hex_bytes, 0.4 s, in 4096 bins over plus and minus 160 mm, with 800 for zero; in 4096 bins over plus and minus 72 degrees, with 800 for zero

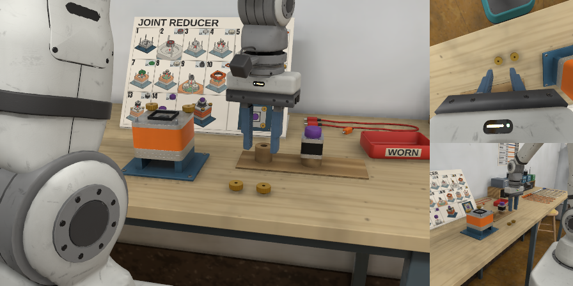R 76 245 648, 0 100 0, -92 0 40, 36. Base. Camera 334, 0 35 94, 100 1 0

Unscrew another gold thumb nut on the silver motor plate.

7999007068027FD9D5AC4800800800
